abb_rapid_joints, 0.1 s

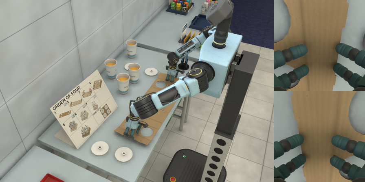R joints 44 58 -85 100 -129 69 142, 381 -305 19, 0 -16 -99, -1 99 -16, 38, tips 19 -29 113, 19 24 110, -19 24 110, -19 -30 113. L joints 71 55 -119 99 -120 57 150, 381 314 18, 0 17 -99, -1 99 17, 38, tips 19 30 114, 19 -24 109, -19 -24 109, -19 30 114. Torso joints 846. Base. Camera -152 1249 1325, 36 -66 -66, -88 -48 0
T_ROB_R: MoveAbsJ [44.2,57.6,-85.1,99.7,-128.7,69.0,141.7], vmax, fine, tool0;
T_ROB_R: g_MoveTo 37.6;
T_ROB_R: Set_thumb [18.6,-29.5,113.4];
T_ROB_R: Set_index [18.6,24.3,109.6];
T_ROB_R: Set_middle [-18.6,24.3,109.6];
T_ROB_R: Set_ring [-18.6,-29.6,113.5];
T_ROB_L: MoveAbsJ [71.0,55.0,-119.3,99.3,-119.6,57.2,150.3], vmax, fine, tool0;
T_ROB_L: g_MoveTo 37.9;
T_ROB_L: Set_thumb [18.6,30.2,114.0];
T_ROB_L: Set_index [18.6,-23.9,109.2];
T_ROB_L: Set_middle [-18.6,-23.9,109.2];
T_ROB_L: Set_ring [-18.6,30.1,113.9];
Set_torso [846.4];
Set_base [0.0,0.0,0.0];

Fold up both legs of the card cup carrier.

T_ROB_R: MoveAbsJ [44.3,59.2,-83.5,101.8,-124.5,66.6,139.7], vmax, fine, tool0;
T_ROB_R: g_MoveTo 22.1;
T_ROB_R: Set_thumb [18.6,-25.1,109.2];
T_ROB_R: Set_index [18.6,25.0,109.5];
T_ROB_R: Set_middle [-18.6,25.0,109.5];
T_ROB_R: Set_ring [-18.6,-25.0,109.5];
T_ROB_L: MoveAbsJ [71.7,57.5,-117.7,101.7,-115.9,54.4,147.0], vmax, fine, tool0;
T_ROB_L: g_MoveTo 22.7;
T_ROB_L: Set_thumb [18.6,25.0,109.8];
T_ROB_L: Set_index [18.6,-23.8,109.2];
T_ROB_L: Set_middle [-18.6,-23.8,109.2];
T_ROB_L: Set_ring [-18.6,25.1,109.3];
Set_base [0.0,0.1,0.0];
